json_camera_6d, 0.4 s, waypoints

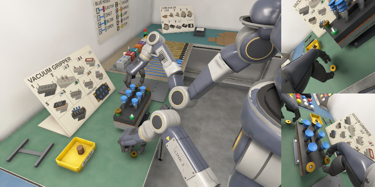R -25 -40 883, 0 82 57, -91 24 -35, 36, tips 15 22 124, 23 72 125, 7 72 125, -10 40 66, -21 39 60. L -27 216 681, 0 82 58, 92 23 -32, 36, tips 16 -21 124, 24 -72 126, 6 -73 125, -10 -40 66, -21 -39 60. Base. Camera 1411, 0 -82 -57
{"right": {"position": [-0.025, -0.040, 0.883], "rotation": [0.425, 0.521, -0.740, -0.905, 0.242, -0.350], "gripper": 0.036, "thumb": [0.015, 0.022, 0.124], "index": [0.023, 0.072, 0.125], "middle": [0.007, 0.072, 0.125], "ring": [-0.010, 0.040, 0.066], "little": [-0.021, 0.039, 0.060]}, "left": {"position": [-0.027, 0.216, 0.681], "rotation": [0.395, -0.527, 0.752, 0.919, 0.229, -0.321], "gripper": 0.036, "thumb": [0.016, -0.021, 0.124], "index": [0.024, -0.072, 0.126], "middle": [0.006, -0.073, 0.125], "ring": [-0.010, -0.040, 0.066], "little": [-0.021, -0.039, 0.060]}, "base": [0.000, 0.000, 0.000]}

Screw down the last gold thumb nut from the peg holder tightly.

{"right": {"position": [-0.025, -0.040, 0.882], "rotation": [0.421, 0.521, -0.742, -0.907, 0.240, -0.347], "gripper": 0.028, "thumb": [0.015, 0.026, 0.124], "index": [0.023, 0.067, 0.125], "middle": [0.007, 0.068, 0.125], "ring": [-0.010, 0.040, 0.066], "little": [-0.021, 0.039, 0.059]}, "left": {"position": [-0.027, 0.216, 0.681], "rotation": [0.395, -0.527, 0.752, 0.919, 0.229, -0.322], "gripper": 0.037, "thumb": [0.015, -0.022, 0.124], "index": [0.024, -0.072, 0.126], "middle": [0.007, -0.073, 0.125], "ring": [-0.010, -0.040, 0.066], "little": [-0.021, -0.039, 0.060]}, "base": [0.000, 0.000, 0.000]}
